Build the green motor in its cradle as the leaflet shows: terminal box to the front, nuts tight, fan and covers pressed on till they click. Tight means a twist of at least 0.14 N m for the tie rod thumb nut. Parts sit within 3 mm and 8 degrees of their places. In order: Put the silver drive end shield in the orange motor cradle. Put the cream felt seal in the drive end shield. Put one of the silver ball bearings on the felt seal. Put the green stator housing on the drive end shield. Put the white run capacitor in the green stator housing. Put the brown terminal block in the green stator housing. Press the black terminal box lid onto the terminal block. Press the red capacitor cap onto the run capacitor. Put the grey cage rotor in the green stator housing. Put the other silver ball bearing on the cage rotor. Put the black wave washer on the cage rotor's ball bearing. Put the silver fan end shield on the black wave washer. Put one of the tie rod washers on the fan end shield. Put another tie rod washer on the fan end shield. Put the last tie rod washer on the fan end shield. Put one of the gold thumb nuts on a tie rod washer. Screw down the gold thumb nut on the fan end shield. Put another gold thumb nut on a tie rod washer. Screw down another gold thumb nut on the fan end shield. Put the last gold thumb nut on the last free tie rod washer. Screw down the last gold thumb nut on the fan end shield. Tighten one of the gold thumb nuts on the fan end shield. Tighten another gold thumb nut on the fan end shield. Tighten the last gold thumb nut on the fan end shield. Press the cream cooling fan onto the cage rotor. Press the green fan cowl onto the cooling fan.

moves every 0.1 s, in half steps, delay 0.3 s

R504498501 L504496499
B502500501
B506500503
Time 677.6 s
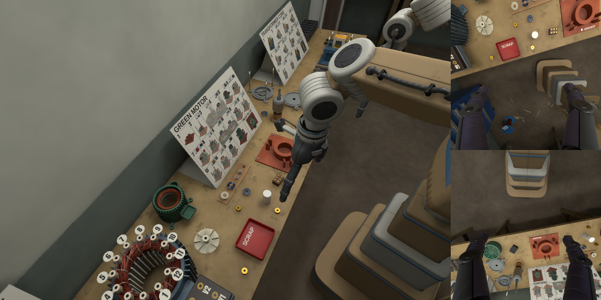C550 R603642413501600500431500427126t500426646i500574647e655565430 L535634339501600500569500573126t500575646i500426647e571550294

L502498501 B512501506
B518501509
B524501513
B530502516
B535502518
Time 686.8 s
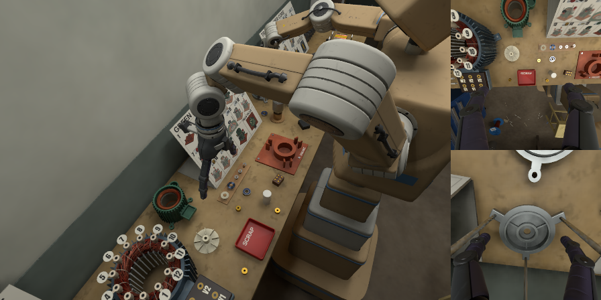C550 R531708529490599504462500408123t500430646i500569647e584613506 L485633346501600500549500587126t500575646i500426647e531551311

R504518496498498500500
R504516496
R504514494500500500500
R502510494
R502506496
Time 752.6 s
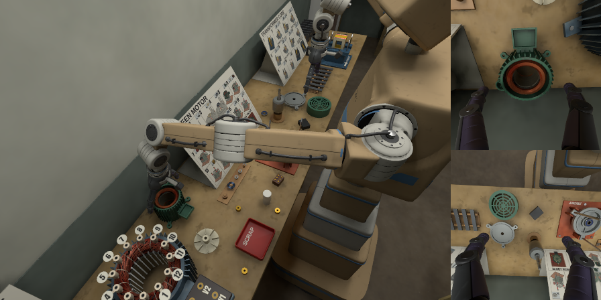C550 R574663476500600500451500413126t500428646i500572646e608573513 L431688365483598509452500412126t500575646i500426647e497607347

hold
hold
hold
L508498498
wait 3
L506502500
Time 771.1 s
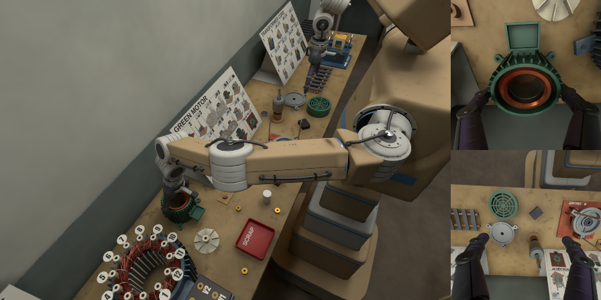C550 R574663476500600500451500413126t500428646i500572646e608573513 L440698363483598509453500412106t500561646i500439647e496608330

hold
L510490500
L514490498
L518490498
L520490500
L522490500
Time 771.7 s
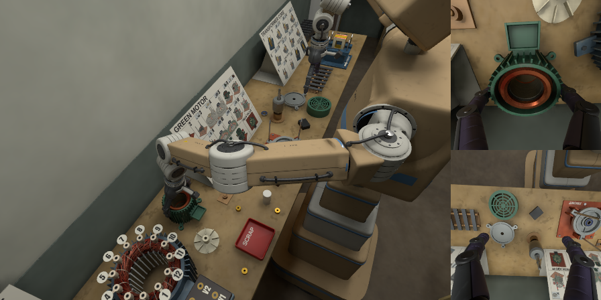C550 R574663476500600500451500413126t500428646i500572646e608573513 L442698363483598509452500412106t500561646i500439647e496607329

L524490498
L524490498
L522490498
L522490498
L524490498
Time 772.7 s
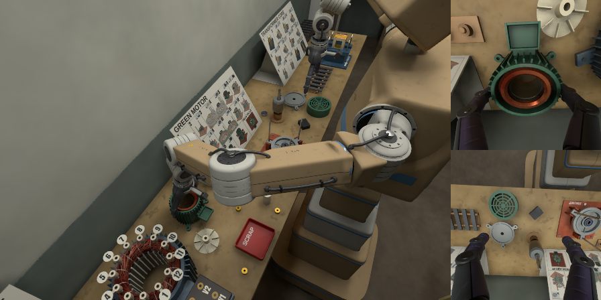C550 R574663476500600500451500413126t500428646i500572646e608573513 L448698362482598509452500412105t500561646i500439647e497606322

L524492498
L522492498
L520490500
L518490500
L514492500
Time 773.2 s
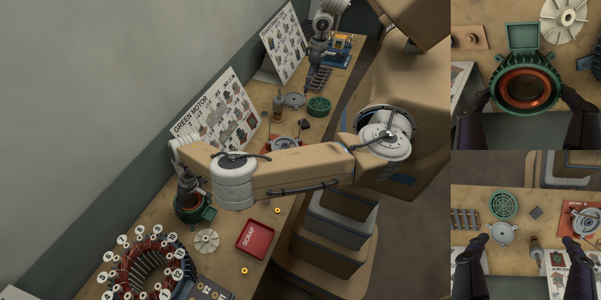C550 R574663476500600500451500413126t500428646i500572646e608573513 L452698362483598509451500413106t500561646i500439647e498606320

L510494500
L506496500
L506498498
L504500498
hold
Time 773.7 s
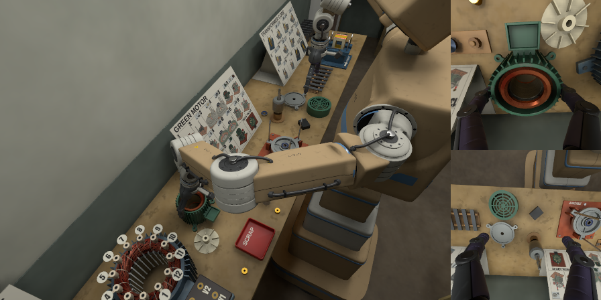C550 R574663476500600500451500413126t500428646i500572646e608573513 L454698362483598509451500413106t500561646i500439647e498606319

hold
Lt500470500i500548496
Lt500490501i500517502
Lt500501500i500499500
Lt500503500i500497500
Lt500505500i500496500
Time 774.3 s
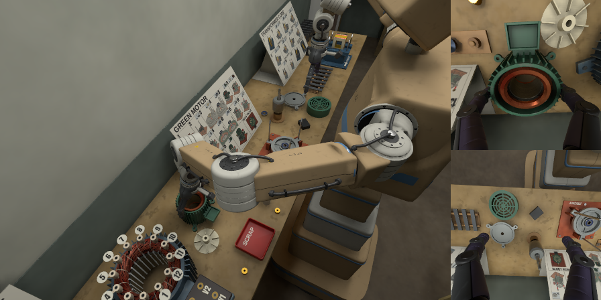C550 R574663476500600500451500413126t500428646i500572646e608573513 L453698362483598509451499413106t500561646i500438647e498606319

Lt500510501i500489500
Lt500510500
Li500495500
hold
hold
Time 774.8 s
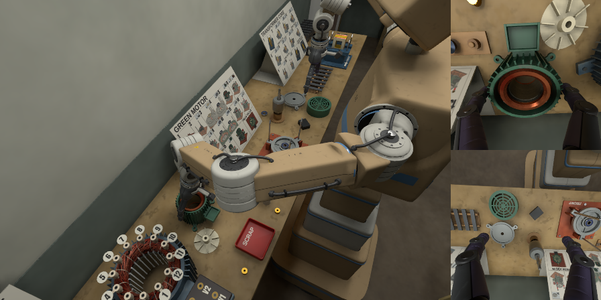C550 R574663476500600500451500413126t500428646i500572646e608573513 L454699362484598508451499413126t500573646i500426646e498606319

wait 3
L504490500
L504482498
L504474500
L504468500
L504466500
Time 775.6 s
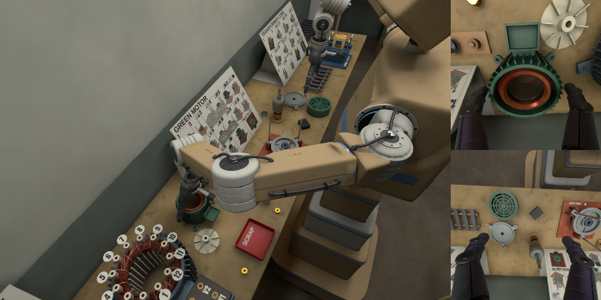C550 R574663476500600500451500413126t500428646i500572646e608573513 L454698362484598508451499413126t500575646i500426647e498606319

L504466502
L502470502
L502472500
L502478500
L504484500
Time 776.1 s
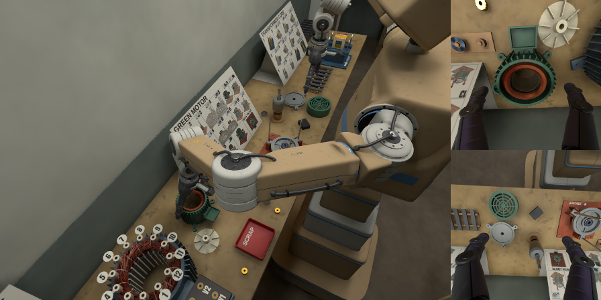C550 R574663476500600500451500413126t500428646i500572646e608573513 L454690362483598509451499413126t500575646i500426647e498602317

hold
hold
hold
hold
L502496502
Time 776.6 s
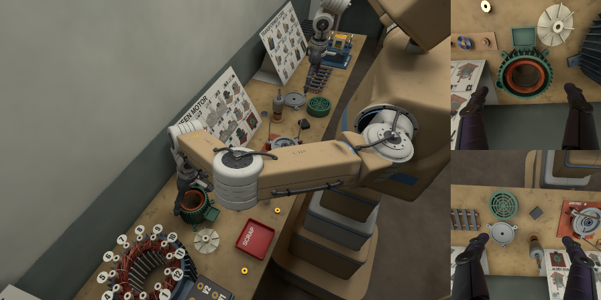C550 R574663476500600500451500413126t500428646i500572646e608573513 L454687362484598509451499413126t500575646i500426647e499601317

L500496502
L500496502
hold
L502498500
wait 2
L504496502 B500501500
L506496506 B501502501
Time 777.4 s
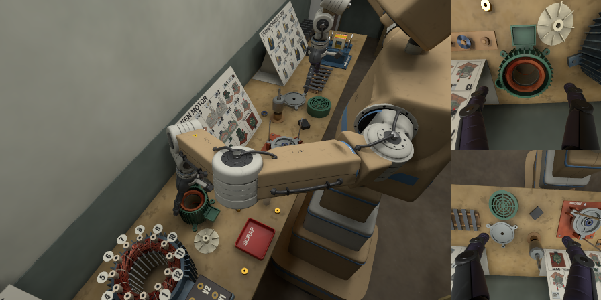C550 R574663476500600500451500413126t500428646i500572646e608573513 L453687362484598508451499413126t500575646i500426647e498601318

L508496510 B501504502
L508498514500502500500 B500506502
L508498518 B500507502
L510496522 B501508503
L512496526502502500500 B501510504
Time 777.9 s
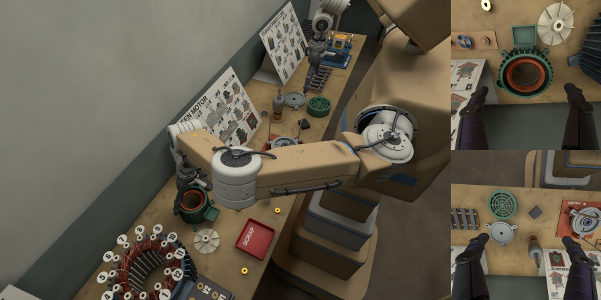C550 R573663475500600500452500412126t500428646i500572646e607573513 L454687362483598508451499413126t500575646i500426647e498601317

L514498528 B501512504
L516498530500502500500 B501513505
L516496534 B501514505
L516496536500502500500 B501515506
L518496538 B501515506
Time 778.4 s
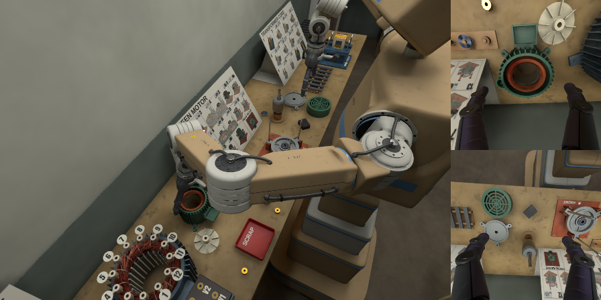C550 R569663471500600500453500412126t500428646i500572646e603573509 L454687362484598509451500413126t500575646i500426647e495601315

L518498538500504500500 B501516506
L519498540 B501517506
L519496540 B501518506
L519496540500502500500 B501517506
L519498542 B501517506
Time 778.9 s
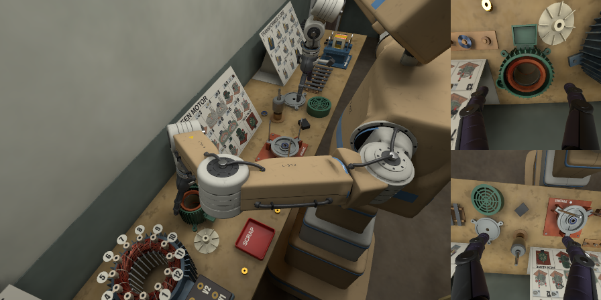C550 R563663462500600500455500411126t500428646i500572646e595573500 L454687362484598509451499413126t500575646i500426647e491601313

L519498543502504500500 B501517507
L519496541 B501517506
L519496537500502502500 B502516506
L518496537500502502500 B502515506
L516498535500502500500 B501515505
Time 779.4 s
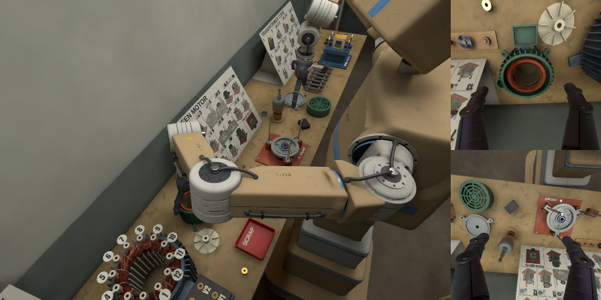C550 R556663453500600500457500410126t500428646i500572646e588573492 L454687362484598509451500413126t500575646i500426647e488602311

L516498533 B501514505
L514496529500502500500 B501513505
L513496525 B500511504
L512498525500502500500 B500510503
L511498519 B501508503
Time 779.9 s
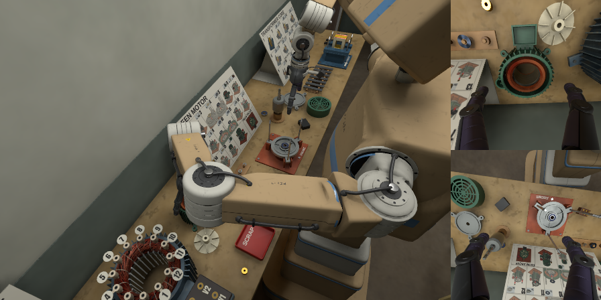C550 R551663446500600500459500409126t500428646i500572646e582573486 L453687362483598509451499413126t500575646i500426647e485602310

L509498517 B501507503
L507498513 B500506502
L507496509 B500504501
hold
hold
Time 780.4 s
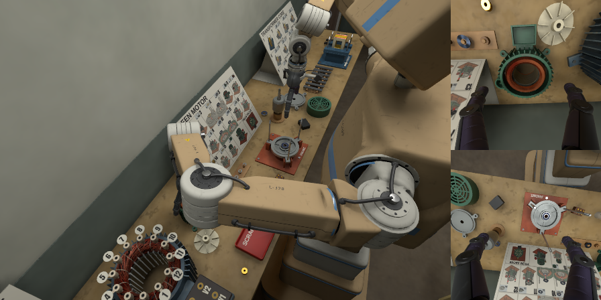C550 R548663442500600500459500409126t500428646i500572646e579573482 L453687362483598508451499413126t500575646i500426647e484602309

hold
R497498492498506500500t500498500i500502500 L502498498500506500500
R489496481498514498500 L502496496498514500500
R480494470496522496500 L500496496498524500500
R475492464494528496500 L500496498498530500500
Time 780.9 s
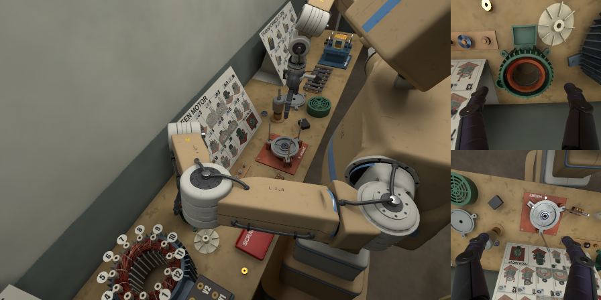C550 R548663442500600500459500409126t500427646i500572646e578573481 L454687362483598509451499413126t500575646i500426647e484602309

R473492460492532495500 L500498496496532500500
R475492460492532495500 L502498498496532500500
R477494460492532495500 L502496498496532500500
R475494460492530495500 L502496496496532502500
R475494460492530495500 L500496496498532502500
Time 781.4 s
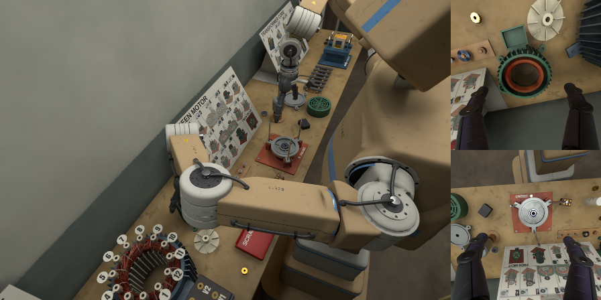C550 R541662432504600494437498422126t500426646i500574646e571573476 L453687362486599510430497429126t500575646i500426647e484601309

R475494462492532497500 L500498498498532500500
R475492464492532497500 L500498498496532500500
R475494462492532495500e478504478 L502496498496534500500
R473494462492532495500 L502496498496534500500
R471492462494532496500 L502498496496532500500
